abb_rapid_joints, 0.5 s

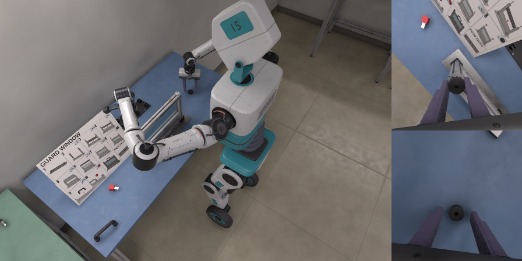R joints 86 34 -111 88 -93 67 -64, 490 -187 792, 0 0 -100, 87 49 0, 58. L joints 132 67 -125 107 -74 90 95, 414 362 1027, 0 0 -100, 86 -51 0, 32. Torso joints 372. Base. Camera -267 805 2116, 34 -46 -82, -82 -58 -1
T_ROB_R: MoveAbsJ [85.9,34.5,-110.9,88.1,-92.8,66.6,-64.3], vmax, fine, tool0;
T_ROB_R: g_MoveTo 58.3;
T_ROB_L: MoveAbsJ [132.4,66.9,-125.0,107.3,-74.0,90.1,94.6], vmax, fine, tool0;
T_ROB_L: g_MoveTo 31.9;
Set_torso [372.0];
Set_base [0.0,0.0,0.0];

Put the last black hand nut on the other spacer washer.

T_ROB_R: MoveAbsJ [84.1,33.8,-111.3,86.7,-93.9,65.0,-64.5], vmax, fine, tool0;
T_ROB_L: MoveAbsJ [132.2,66.8,-125.1,107.1,-73.9,90.1,94.5], vmax, fine, tool0;
T_ROB_L: g_MoveTo 0.0;
